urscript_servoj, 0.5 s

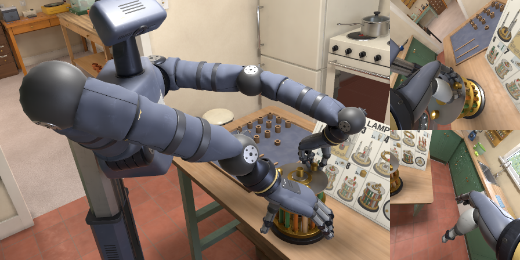R joints 7 136 -21 132 89 -23 47, 413 -372 340, 0 0 -100, 100 0 0, 96, tips 15 -12 123, 21 106 124, 4 106 125, -13 107 122, -28 104 102. L joints 88 -14 -111 30 -75 115 -3, 559 18 205, 0 0 -100, 70 -71 0, 18, tips 15 -27 124, 24 -59 126, 7 -61 125, -10 -41 66, -21 -38 59. Torso joints 774. Base. Camera 286 -917 892, -8 87 -49, 99 3 -11
servoj([0.1218, 2.3683, -0.3680, 2.3122, 1.5600, -0.3940, 0.8207]) # right
rq_move(0) # right
set_thumb([0.015, -0.012, 0.123]) # right
set_index([0.021, 0.106, 0.124]) # right
set_middle([0.004, 0.106, 0.125]) # right
set_ring([-0.013, 0.107, 0.122]) # right
set_little([-0.028, 0.104, 0.102]) # right
servoj([1.5395, -0.2453, -1.9339, 0.5310, -1.3062, 2.0118, -0.0468]) # left
rq_move(206) # left
set_thumb([0.015, -0.027, 0.124]) # left
set_index([0.024, -0.059, 0.126]) # left
set_middle([0.007, -0.061, 0.125]) # left
set_ring([-0.010, -0.041, 0.066]) # left
set_little([-0.021, -0.038, 0.059]) # left
set_torso([0.774])
set_base([0.000, 0.000, 0.0000])

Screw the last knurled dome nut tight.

servoj([1.5434, -0.2429, -1.9380, 0.5480, -1.3147, 2.0071, -0.0662]) # left
rq_move(255) # left
set_thumb([0.016, -0.044, 0.119]) # left
set_index([0.023, -0.052, 0.122]) # left
set_middle([0.006, -0.050, 0.121]) # left
set_ring([-0.010, -0.041, 0.060]) # left
set_little([-0.020, -0.040, 0.055]) # left
set_base([0.000, 0.000, -0.0002])
